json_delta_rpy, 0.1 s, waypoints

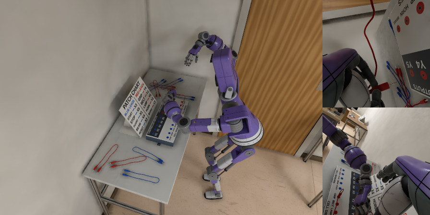R 292 -380 420, 16 21 -96, 58 77 27, 96, tips 15 -12 123, 21 106 124, 4 106 125, -13 107 122. L 478 -316 152, 46 -76 -46, 86 51 2, 0, tips 18 -35 106, 19 -56 108, 7 -45 63, -11 -43 56. Base. Camera 466 1183 1466, 3 -71 -70, -100 -4 -1

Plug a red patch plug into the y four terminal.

{"right": {"position": {"x": -0.3, "y": 0.4, "z": -0.3}, "rotation": {"roll": -0.1, "pitch": -0.1, "yaw": -0.7}, "thumb": {"thumb_x": -0.1, "thumb_y": 0.1, "thumb_z": 0.0}, "index": {"index_x": 0.0, "index_y": -0.1, "index_z": 0.0}, "middle": {"middle_x": 0.0, "middle_y": -0.1, "middle_z": 0.0}, "ring": {"ring_x": 0.0, "ring_y": -0.1, "ring_z": 0.0}}, "left": {"position": {"x": 6.2, "y": -9.7, "z": -42.6}, "rotation": {"roll": -3.2, "pitch": -0.1, "yaw": 2.5}, "thumb": {"thumb_x": 0.7, "thumb_y": -8.1, "thumb_z": -4.0}, "index": {"index_x": 1.7, "index_y": 8.3, "index_z": -4.9}, "middle": {"middle_x": 0.0, "middle_y": 0.0, "middle_z": 0.6}, "ring": {"ring_x": 0.0, "ring_y": 0.0, "ring_z": -0.1}}, "base": {"forward": -0.1, "left": 0.1, "turn_left": 0.0}}
